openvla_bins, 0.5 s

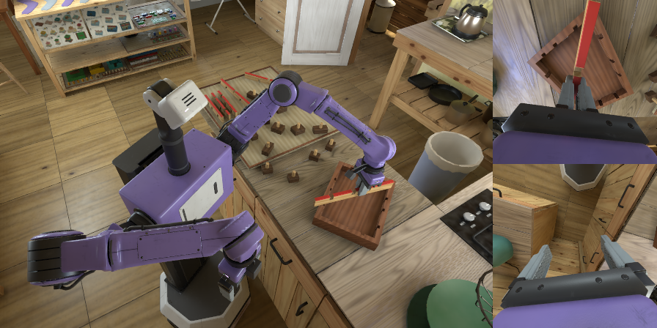R -13 270 734, 0 66 75, 56 -62 54, 94. L 403 92 1077, 1 66 75, -26 -72 64, 11. Base. Camera 1067, 0 -66 -75

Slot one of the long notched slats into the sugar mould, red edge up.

128 128 128 128 128 128 255 136 128 142 128 109 107 0 128 128 128
